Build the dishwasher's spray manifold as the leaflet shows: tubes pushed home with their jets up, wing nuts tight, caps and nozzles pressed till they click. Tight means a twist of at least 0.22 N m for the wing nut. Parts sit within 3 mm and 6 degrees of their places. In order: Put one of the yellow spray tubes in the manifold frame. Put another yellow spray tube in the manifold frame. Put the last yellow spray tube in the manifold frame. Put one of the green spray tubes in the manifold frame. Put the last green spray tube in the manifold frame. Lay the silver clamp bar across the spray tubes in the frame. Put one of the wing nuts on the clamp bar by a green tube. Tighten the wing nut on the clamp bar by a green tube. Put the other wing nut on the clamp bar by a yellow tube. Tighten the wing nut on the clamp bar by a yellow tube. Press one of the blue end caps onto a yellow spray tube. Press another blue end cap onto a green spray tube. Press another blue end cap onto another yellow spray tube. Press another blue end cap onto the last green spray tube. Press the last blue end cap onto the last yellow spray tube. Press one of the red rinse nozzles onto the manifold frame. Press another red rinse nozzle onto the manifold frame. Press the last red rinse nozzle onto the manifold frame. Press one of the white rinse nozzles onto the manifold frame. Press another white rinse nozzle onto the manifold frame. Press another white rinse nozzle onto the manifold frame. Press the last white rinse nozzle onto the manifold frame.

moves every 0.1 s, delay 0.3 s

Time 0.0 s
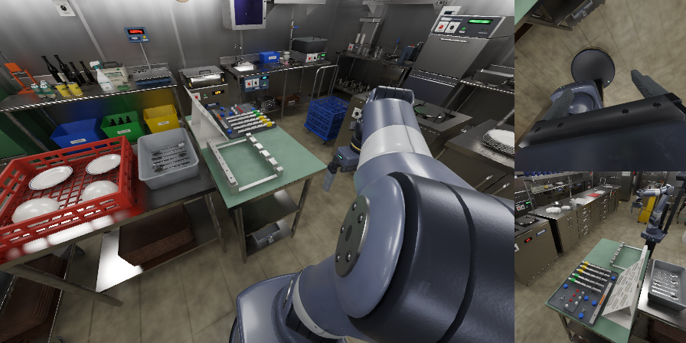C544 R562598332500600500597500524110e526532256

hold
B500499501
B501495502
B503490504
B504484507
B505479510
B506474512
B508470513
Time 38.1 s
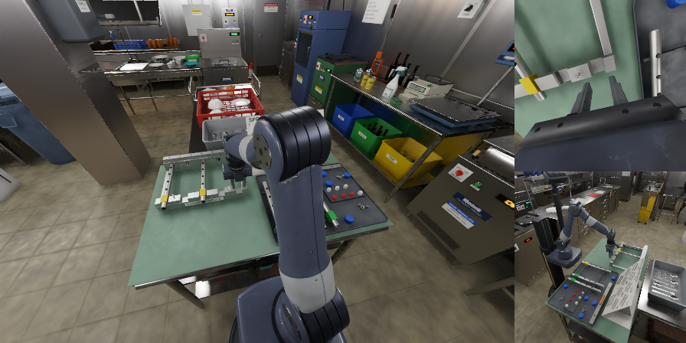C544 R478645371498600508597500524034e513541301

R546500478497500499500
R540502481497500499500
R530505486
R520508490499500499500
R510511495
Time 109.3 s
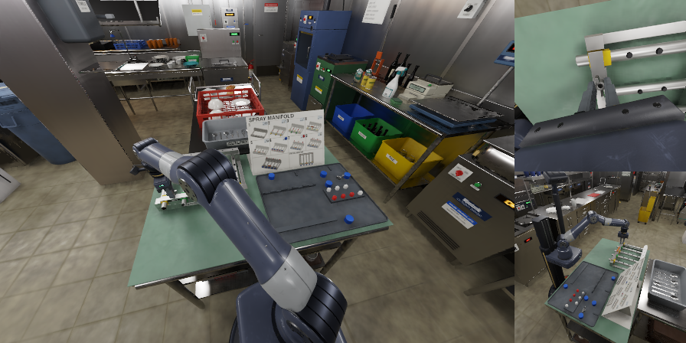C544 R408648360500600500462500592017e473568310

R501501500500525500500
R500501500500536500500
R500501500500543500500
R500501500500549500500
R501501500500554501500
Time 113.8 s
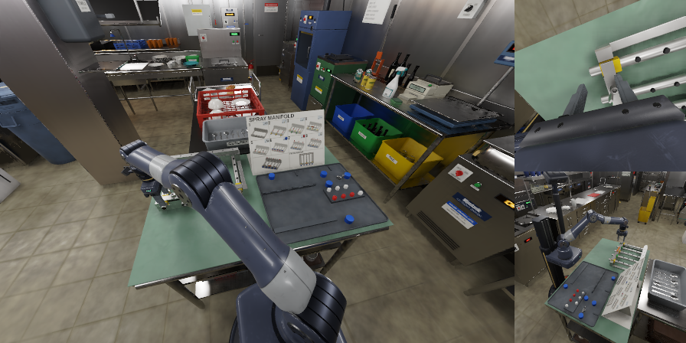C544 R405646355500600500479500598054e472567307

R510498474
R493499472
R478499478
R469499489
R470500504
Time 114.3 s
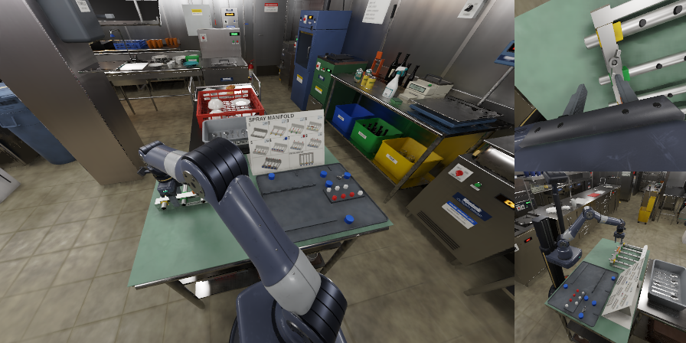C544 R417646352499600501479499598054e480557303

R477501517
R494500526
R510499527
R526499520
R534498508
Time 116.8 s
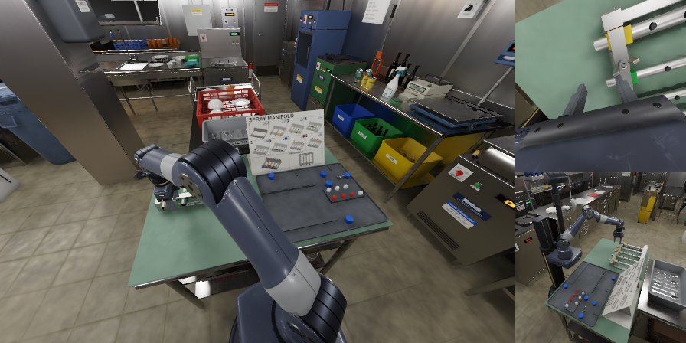C544 R416647349500600501479499598054e479557302

R500500522
R510499517
R511499510
hold
hold
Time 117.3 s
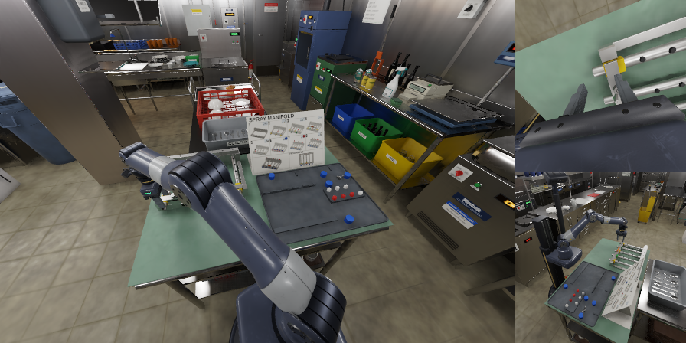C544 R404647352500600500479500598054e472567306

hold
R499500507
R498501513
R503502511
R508502505
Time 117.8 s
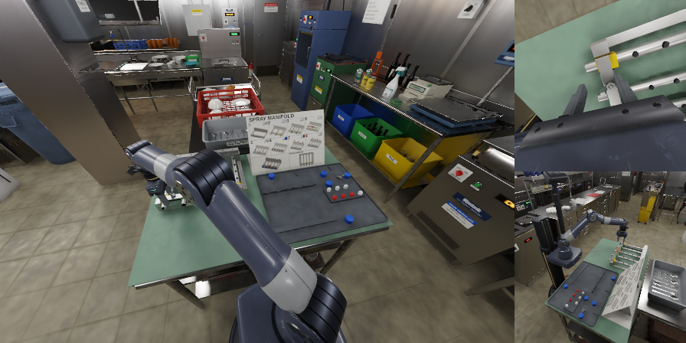C544 R406647355500600500478500598054e473566307

R509501502
R507500500
hold
hold
R501499500500500500460
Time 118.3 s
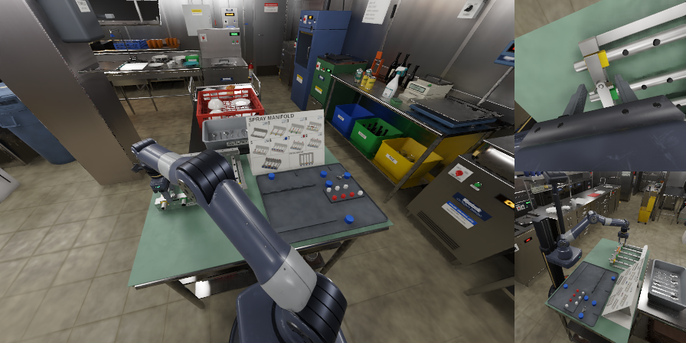C544 R408648360500600500479500598054e473568310

R501499500500500500460
R502499499500500500460
R502499499500500500490
R502499499500503500490
R502499499500519500490
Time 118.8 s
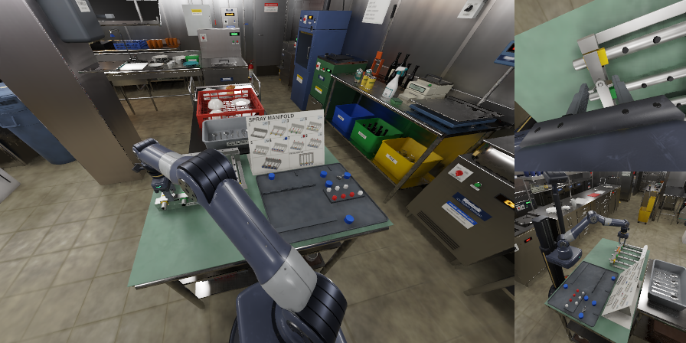C544 R408648360500600500479500598044e473568310

R502499499500538500500
R501499499500549500500
R501499499500553500500
R501499499500553500500
R501499499500550501500
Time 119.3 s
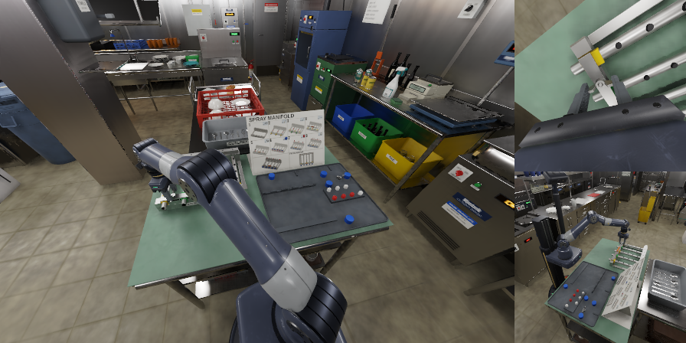C544 R408648360500600500507500600043e473568309

R501499499500539501500
R501498498500526500500
R501498498500519500500
R501498498500518500500
R501498498500519500500
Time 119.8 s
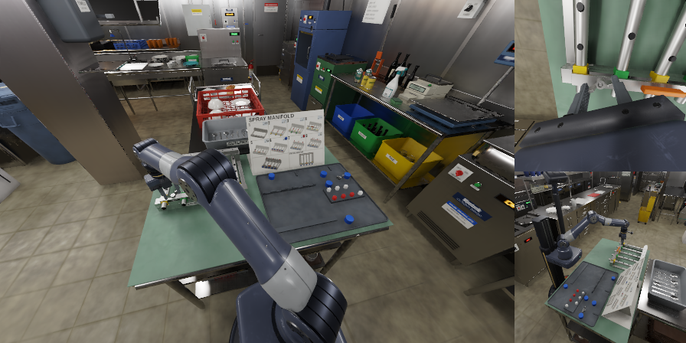C544 R408648360500600501580500561043e473568310

R501498498500518500500
R501498498500518500500
R501498498500519501500
R501498498500518501500
R500498498499518500500
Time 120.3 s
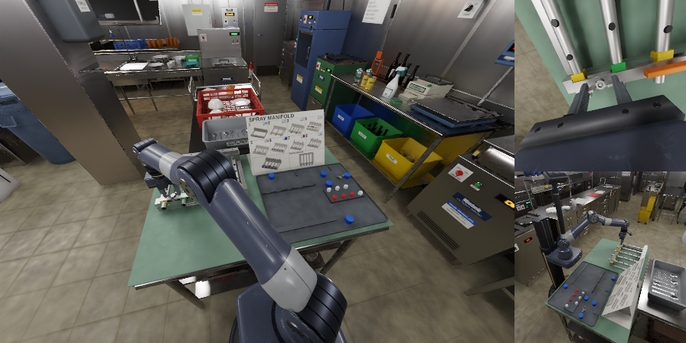C544 R409648360500600501596500527043e473568309

R500498498499519500500
R500498498500518501500
R500498498500513501500
R500498498500509500500
R500498499500507500500
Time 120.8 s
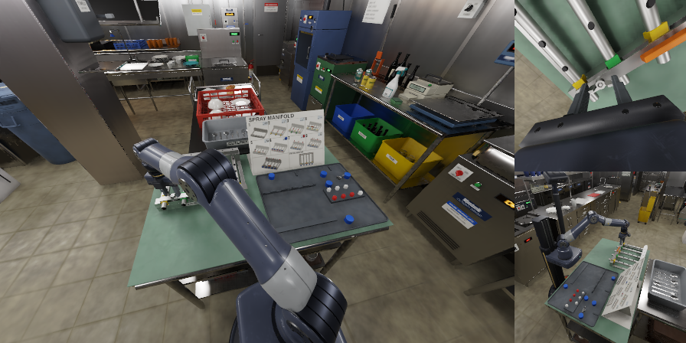C544 R409648360500600500599500489043e473568310

R500498499500506501500
R500498499500507501500
R500498500500507501500
R501498500500506500500
R501498500500506500500
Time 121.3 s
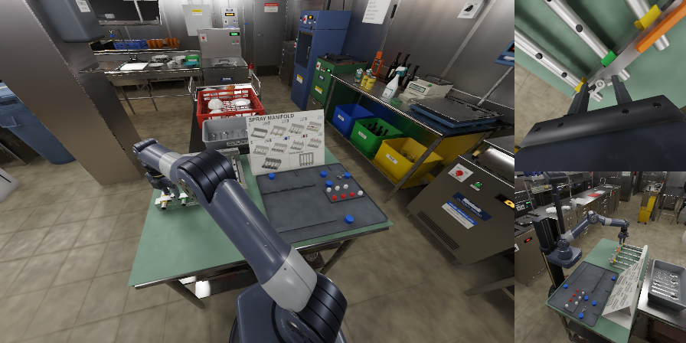C544 R409648360500600500596500472043e473568310

R501498499501506500500
R500498499501507501500
R501499499500507501500
R501499500500507501500
R501498500500511500500
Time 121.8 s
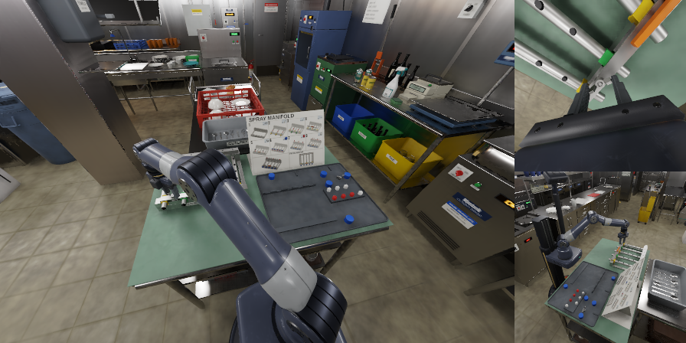C544 R409648360500600500593500462042e473568310

R501498500500516500500
R501498499500518500500
R500499499500518500490
R500499499500518500490
R503499499500518500490
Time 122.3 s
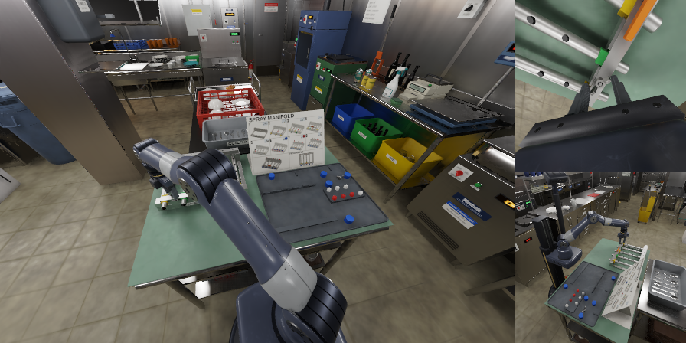C544 R409648360500600500583500444040e473568310

R502499499500518500471
R501499499500518500500
R501499500500518501500
R501499500500518501500
R502499500500518500500
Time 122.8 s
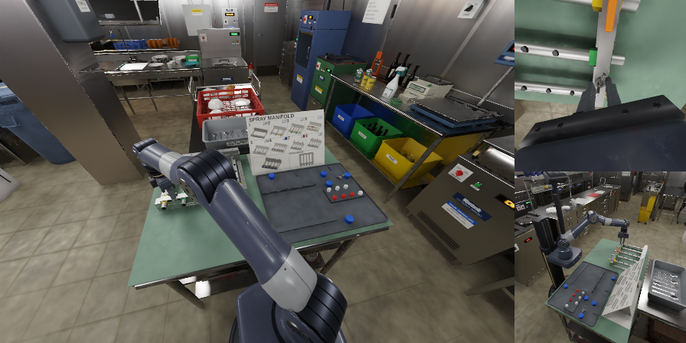C544 R408648360500600500561500421021e473568310

R501499500500518500500
R501499499500519500500
R501499499501519500500
R501499499501518500500
R501499499500517500500
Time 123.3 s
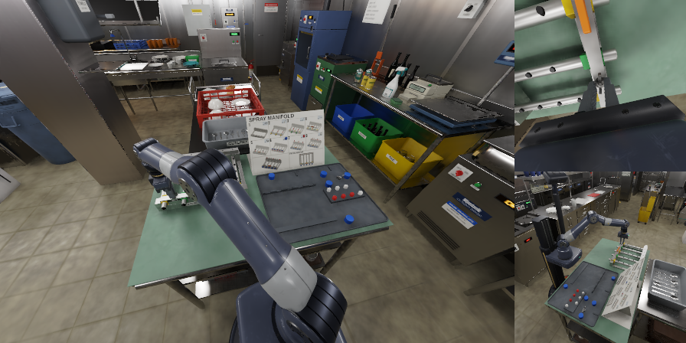C544 R409648360500600500531500405016e473568310

R501499499499511500500
hold
hold
R501499499500500500537
hold
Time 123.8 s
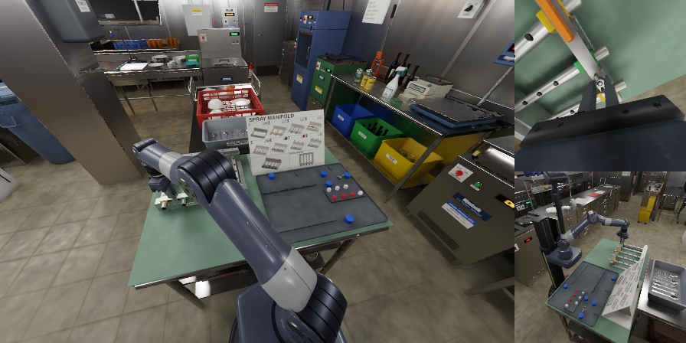C544 R408648360500600500497500400017e473568310

hold
hold
hold
hold
R502499499501496500500
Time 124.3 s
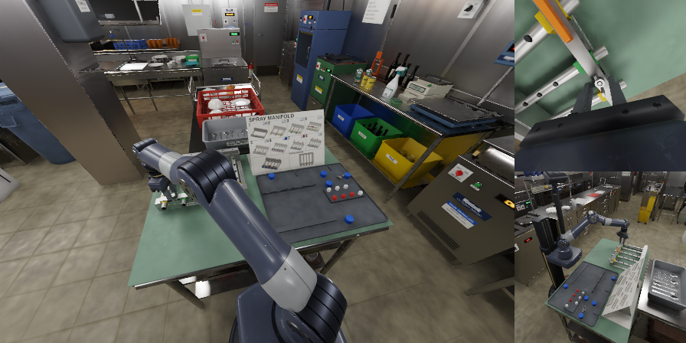C544 R408648360500600500497500400036e473568310

R502499499501477500500
R501499499500458500500
R501499500500449500500
R501499500500448500500
R501499500500447500500
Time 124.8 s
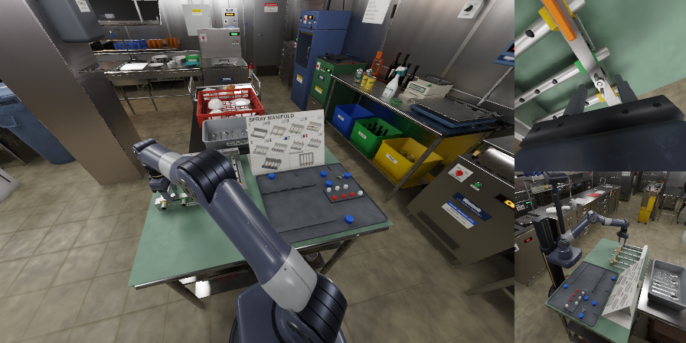C544 R409648360500600500511500401054e473568309

R501500499500446500500
R502500499500447500500
R501500499500447500500
R501499500500448500500
R501499500500448500500
